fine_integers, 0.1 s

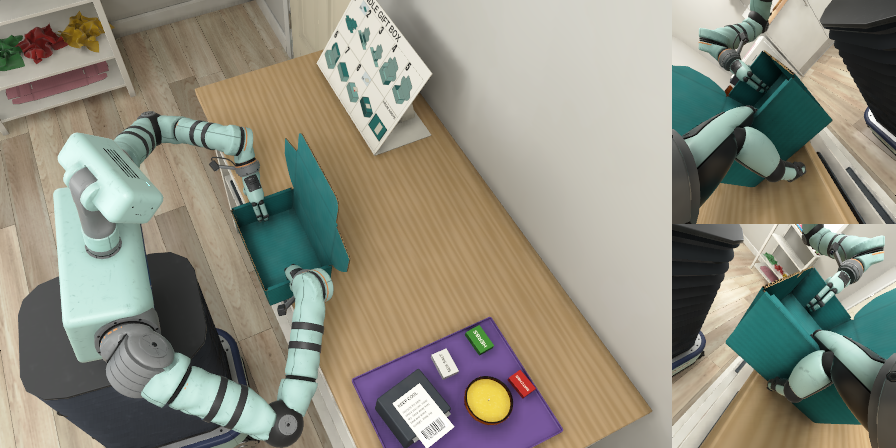R 425 -50 854, 0 0 -100, -10 99 0, 3, tips 12 24 104, 17 39 104, 4 39 104. L 388 199 864, 2 -7 -100, -17 98 -8, 40, tips 13 -13 104, 17 -66 105, 4 -66 105. Base. Camera 313 -709 2202, 17 51 -84, 95 -30 1
42549,-5047,85385,-1601,31332,-3,299,1241,2364,10357,1704,3907,10367,407,3940,10436,38777,19881,86369,-2723,31169,-1173,4021,1292,-1333,10415,1731,-6611,10545,356,-6617,10549,0,0,0

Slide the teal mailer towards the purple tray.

42573,-5118,84987,-1577,31379,-13,0,1549,5657,8764,1596,2380,9485,416,2915,9863,38996,19905,85544,-2718,31194,-1091,3908,1296,-1481,10415,1758,-6433,10545,355,-6404,10547,4,-17,2
